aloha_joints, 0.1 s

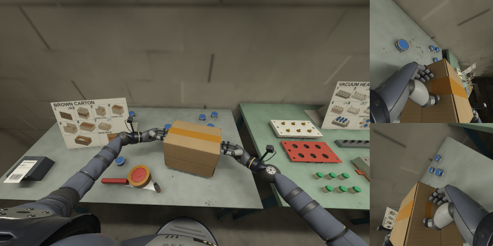R joints 8 45 -36 99 112 -18 38, 501 -119 941, 11 99 0, 88 -9 -46, 51, tips 13 14 124, 21 80 125, 4 80 125, -12 80 122, -28 82 109. L joints 13 37 -19 81 114 -52 27, 531 175 940, -10 -100 0, -88 9 46, 51, tips 13 -14 124, 21 -80 125, 4 -80 125, -13 -80 122, -28 -82 109. Torso joints 783. Base. Head 9 47. Camera 129 12 1494, 67 11 -73, 16 -99 0
[0.219, 0.642, -0.338, 1.410, 1.981, -0.907, 0.471, 0.53, 0.013, -0.014, 0.124, 0.021, -0.080, 0.125, 0.004, -0.080, 0.125, -0.013, -0.080, 0.122, -0.028, -0.082, 0.109, 0.133, 0.789, -0.621, 1.736, 1.957, -0.322, 0.655, 0.53, 0.013, 0.014, 0.124, 0.021, 0.080, 0.125, 0.004, 0.080, 0.125, -0.012, 0.080, 0.122, -0.028, 0.082, 0.109, 0.783, 0.000, 0.000, 0.000, 0.158, 0.820]

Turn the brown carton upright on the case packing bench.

[0.270, 0.712, -0.425, 1.477, 1.921, -0.902, 0.736, 0.53, 0.014, -0.014, 0.124, 0.021, -0.079, 0.126, 0.004, -0.080, 0.125, -0.013, -0.080, 0.122, -0.028, -0.082, 0.109, 0.335, 0.929, -0.883, 1.800, 1.824, -0.244, 1.085, 0.51, 0.014, 0.015, 0.124, 0.021, 0.080, 0.125, 0.004, 0.080, 0.125, -0.012, 0.080, 0.122, -0.028, 0.082, 0.109, 0.783, 0.000, 0.000, 0.000, 0.158, 0.820]
